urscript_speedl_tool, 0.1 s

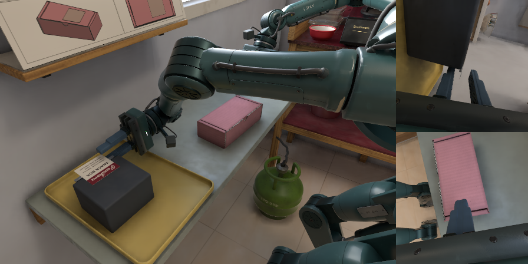R 151 364 766, -36 83 -43, -77 -1 64, 0. L -223 392 473, -65 13 -75, -8 -99 -10, 26. Base. Camera 475, -1 58 82, 100 2 0

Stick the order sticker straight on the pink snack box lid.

speedl(in_tool([0.000, 0.000, 0.000, 0.01, -0.03, 0.00]), a=5) # right
rq_move(254) # right
speedl(in_tool([0.003, -0.001, 0.032, -0.22, 0.01, 0.01]), a=5) # left
rq_move(209) # left
set_base([0.000, 0.000, 0.00])
